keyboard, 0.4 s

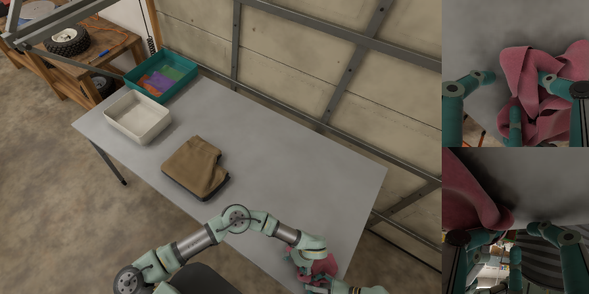R 341 1106 91, -74 63 24, -44 -18 -88, 37, tips 0 -26 147, 23 13 147, -23 13 147. L 308 1117 190, 0 100 0, 59 0 80, 62, tips 0 39 147, 33 -19 147, -34 -20 147. Base. Camera 1959, 0 83 56, 100 0 0

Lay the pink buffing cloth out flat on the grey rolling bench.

R> a10 s2 thumb 0 -1 0 L> middle 1 0 0
